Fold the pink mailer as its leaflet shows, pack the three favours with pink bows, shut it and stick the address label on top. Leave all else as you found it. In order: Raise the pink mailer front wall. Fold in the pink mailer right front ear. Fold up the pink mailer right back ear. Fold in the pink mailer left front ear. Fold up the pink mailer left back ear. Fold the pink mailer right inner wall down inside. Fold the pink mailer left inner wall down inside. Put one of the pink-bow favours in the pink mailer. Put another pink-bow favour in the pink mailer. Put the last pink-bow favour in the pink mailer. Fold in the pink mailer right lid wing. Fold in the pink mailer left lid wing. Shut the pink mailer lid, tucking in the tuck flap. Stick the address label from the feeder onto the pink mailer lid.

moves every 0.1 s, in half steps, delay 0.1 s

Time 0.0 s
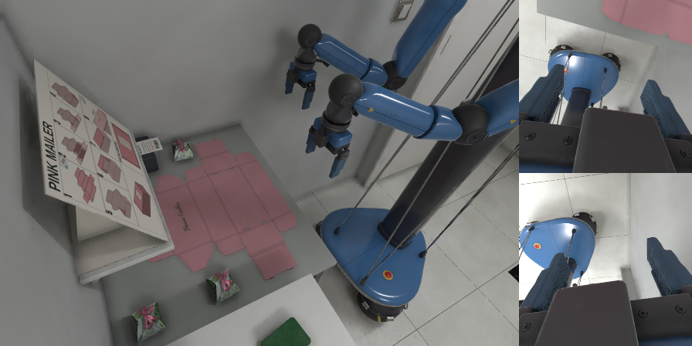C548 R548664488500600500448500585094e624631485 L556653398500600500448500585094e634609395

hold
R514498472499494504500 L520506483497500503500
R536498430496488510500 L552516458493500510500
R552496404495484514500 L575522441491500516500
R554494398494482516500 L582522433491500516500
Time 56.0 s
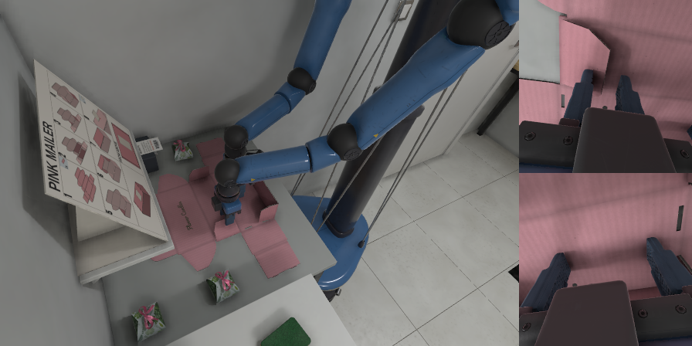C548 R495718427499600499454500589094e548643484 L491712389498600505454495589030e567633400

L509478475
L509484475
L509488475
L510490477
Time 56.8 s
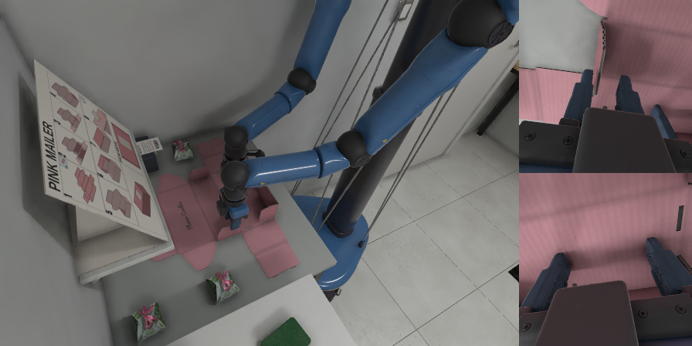C548 R495718427499600499454500589094e548643484 L496704379497600505454494589030e573636397

L480494477497500494500
L456504474497500492500
L455522478497500492504
L469538483497500494500
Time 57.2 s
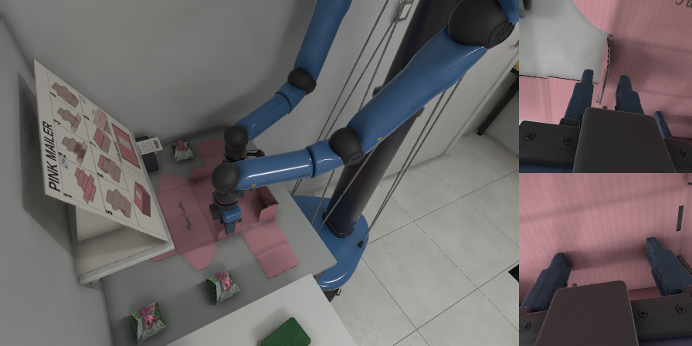C548 R495718427499600499454500589094e548643484 L491704374502600503454498589024e567632394

L487550491
L497554497
L499536499
hold
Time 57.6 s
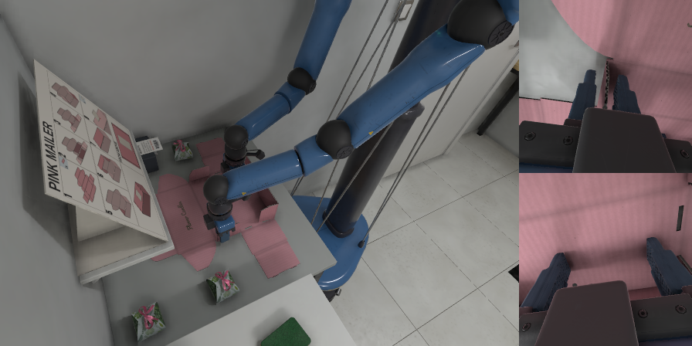C548 R495718427499600499454500589094e548643484 L489714373504600502454500589024e557625392

hold
L499502499500500500476
hold
L497502500
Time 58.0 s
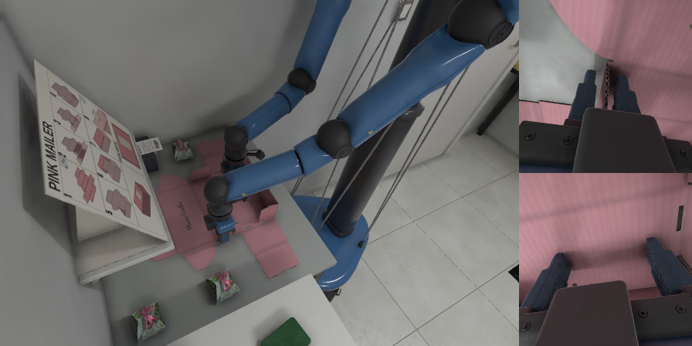C548 R495718427499600499454500589094e548643484 L488714373503600502454500589024e557624391

hold
hold
hold
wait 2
L499500501
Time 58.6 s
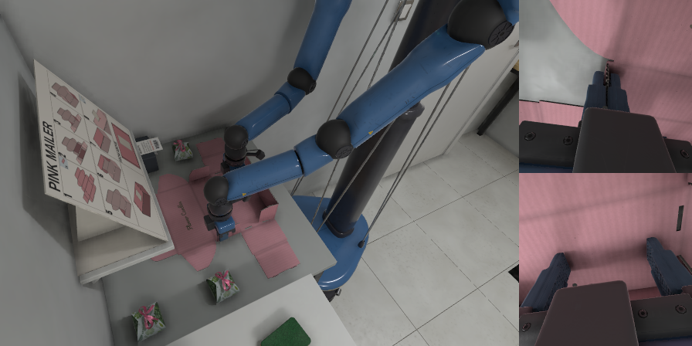C548 R495718427499600499454500589094e548643484 L488714373503600501454500589007e557624392

L504488504501500496500
L513476509504500493500
L519470512505500491500
L519470512
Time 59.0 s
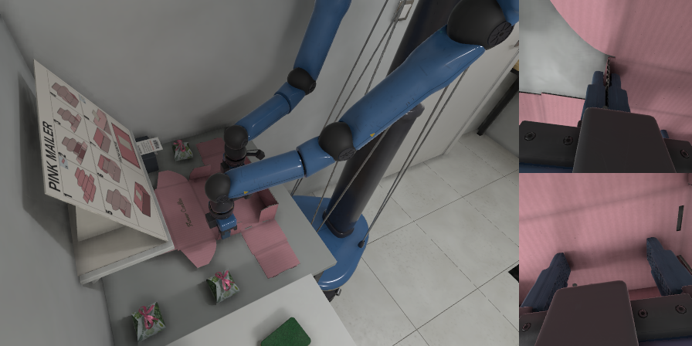C548 R495718427499600499454500589094e548643484 L491712374505600502454501589008e559627393

L515476511497502506500
R507530507501502499500 L510478509491502519500
L510480509487502526500
L510482509486502528500
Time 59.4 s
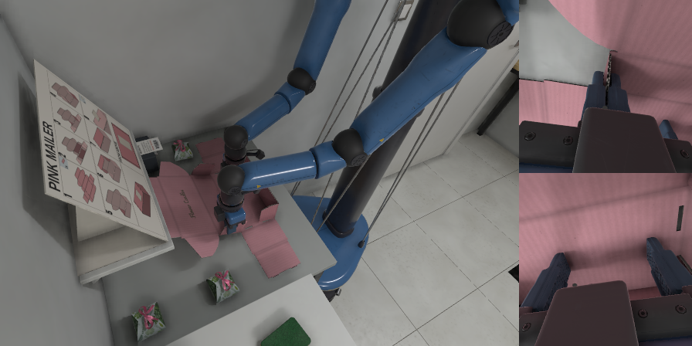C548 R495718427500600500454500589094e548643484 L495708376496600497454501589007e570635396

L510484509487502526500
L510486509487502526500
R507530507 L510486509486502528500
L512486511486502528500
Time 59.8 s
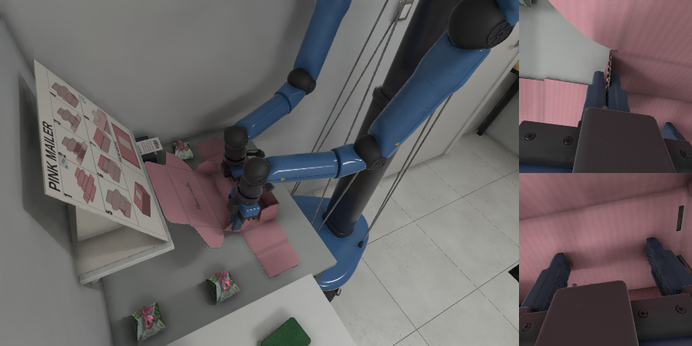C548 R495718427500600500454500589094e548643484 L498706377475596486454501589007e588642402

L513488512487502526500
L513490512486502528500
L513492512486504528500
L513492512486504528500
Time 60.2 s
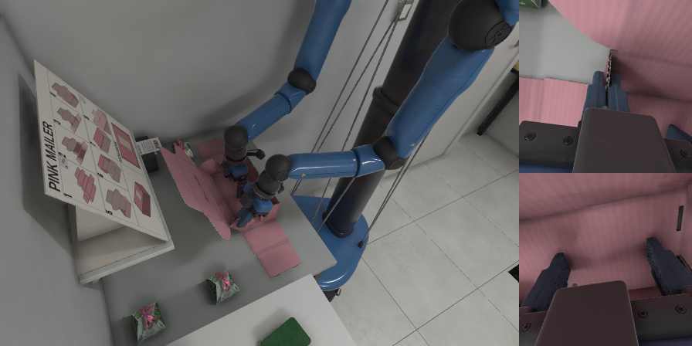C548 R495718427500600500453500588094e548643484 L501705379455586476453500588007e604646406

L515494513486502528500
L515498513486502525500
L513506512487504523500
L513512512488504519500
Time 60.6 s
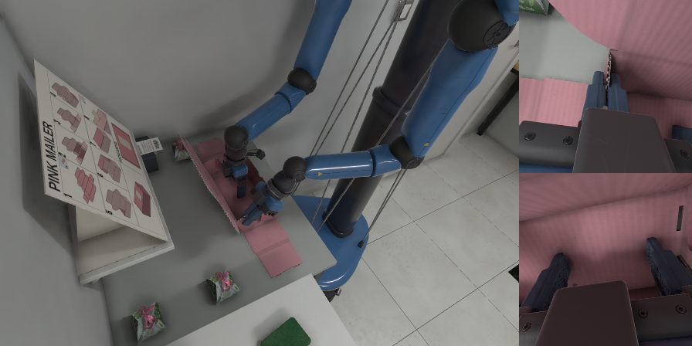C548 R495718427500600500452500588094e548643484 L504704381438571467453500588007e617646408

L510512509493504510500
L503512506
hold
L500510503500502494500
hold
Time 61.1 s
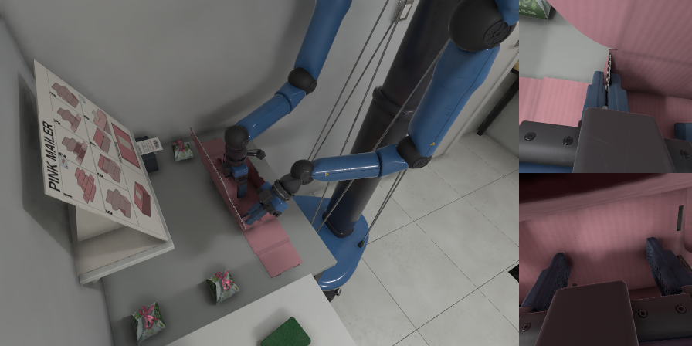C548 R495718427499600500452500588094e548643484 L506705381432564465454499589007e622646408

hold
L505514507
L510516509
L513518512
L512518511
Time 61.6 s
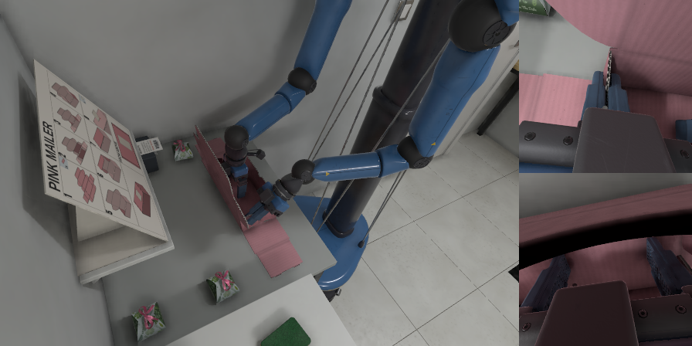C548 R495718427499600500452500588094e548643484 L507705382432564465454499589007e623646408

L508516510
hold
hold
hold
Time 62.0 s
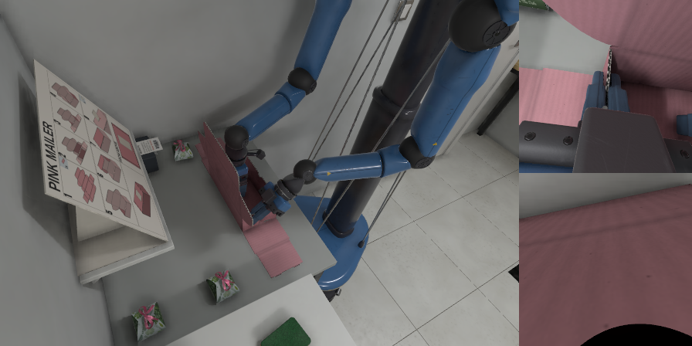C548 R495718427499600500452500588094e548643484 L509706383432564465454499589007e624646408

R505492507500504500500
R506456508499504501500
R501422501496502504500
R501412501497500503500
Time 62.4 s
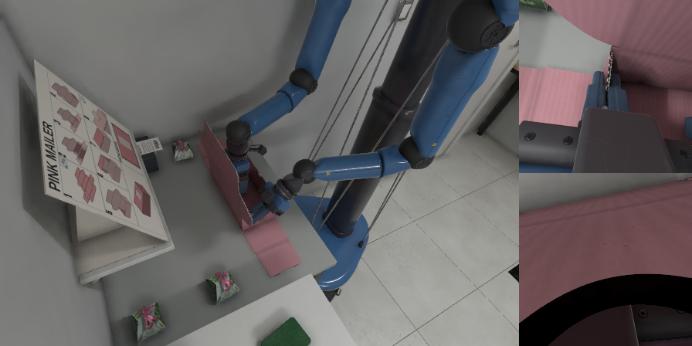C548 R496711428498600499453500588094e550644487 L508706383432565465454500589007e625646408

R501412501499498504500
R496420507499498504500 L503510500
R473452548
R448484590
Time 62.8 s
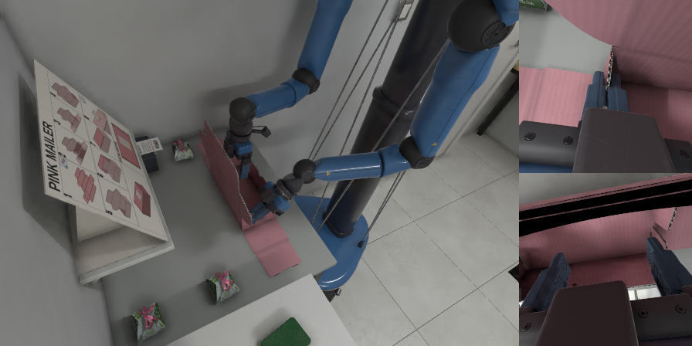C548 R495693430495600497452500588094e552644489 L508706383432565466455500589007e624646408

R439498609
R438500611
R438506608
R442516604
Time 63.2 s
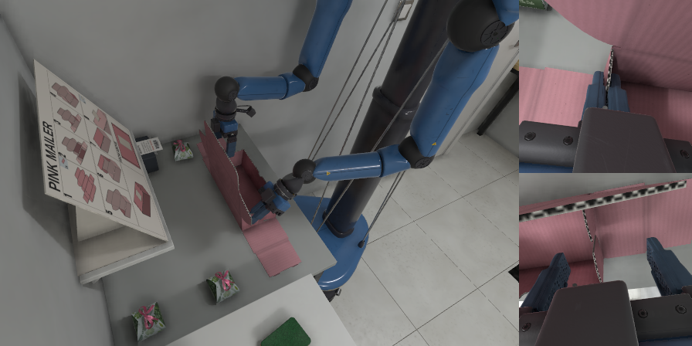C548 R482693453496600497452501588094e553645495 L508706383432565465454500589007e625646408

R454540587501494496500
R467564567501490490500
R475576555502490489500
R478574548501490490500
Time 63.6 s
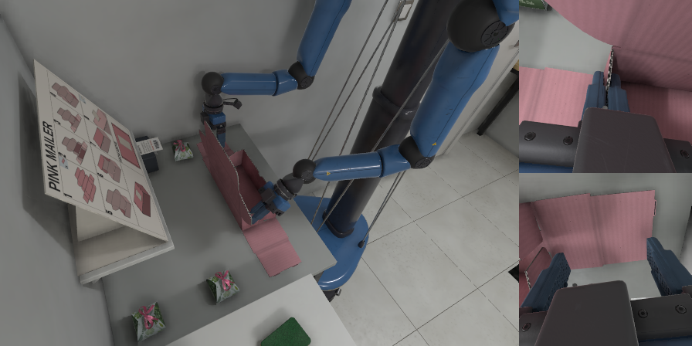C548 R473703471501600497448504585094e549645498 L508706383432565465454500589007e625646408

R487546529500494494500
hold
R500500500
hold
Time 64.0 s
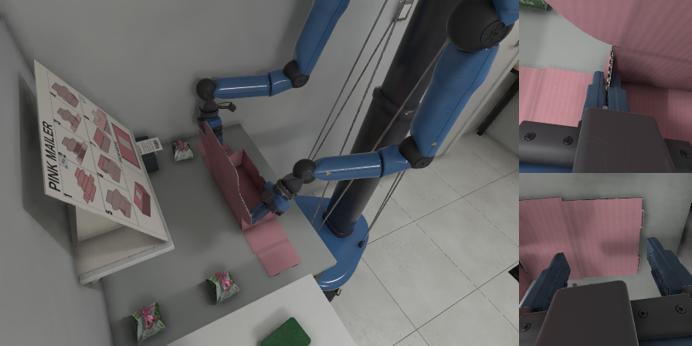C548 R471711476505600497445506583094e545644498 L508706383432565465454500589007e625646408

hold
hold
R501500501
hold
hold
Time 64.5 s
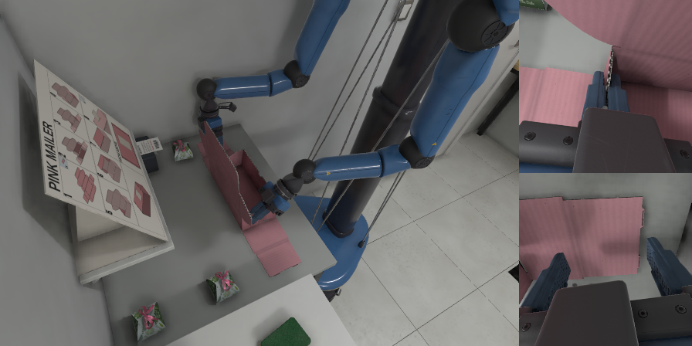C548 R471711476505600497445505583094e545644498 L508706383432565465454500589007e625646408

hold
R502516504
R502534507500502500500
R500538506
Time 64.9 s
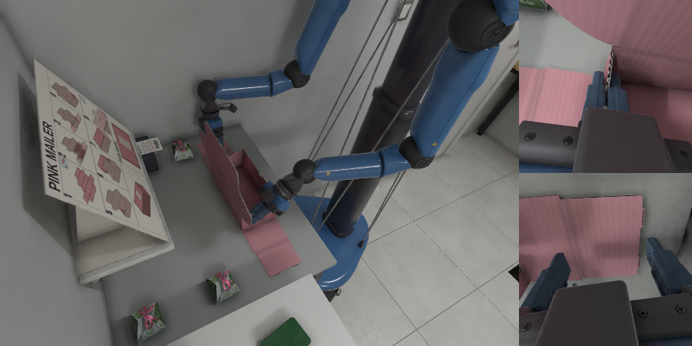C548 R472714477505600497445505584094e545644498 L508706383432565465454500589007e625646408

R500530500
R504516490
R509508481
R510506482
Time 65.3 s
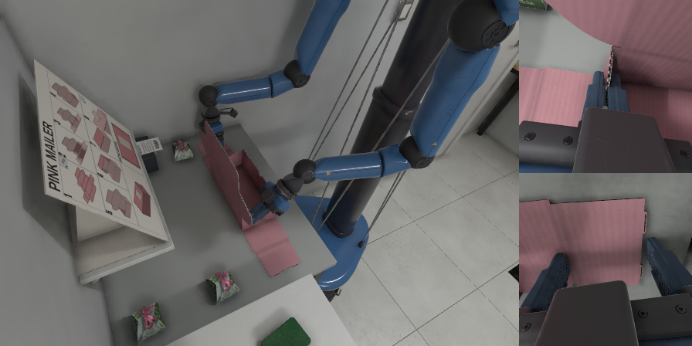C548 R472718476504600498447504584094e545644498 L508706384432565465454500589007e624646408

R506504487
R507502490496498499500
R507500490493498502500
hold
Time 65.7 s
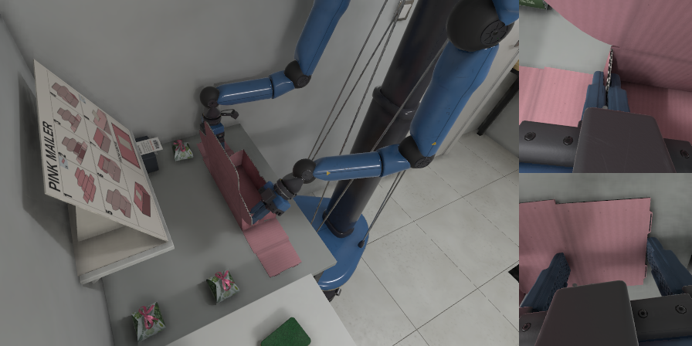C548 R473718475503600498447503584094e546644498 L508706383433565465454500589007e625646408

R504498493494498500500
R503498494493498505500
R503498494492498506500
R503496494492498509500
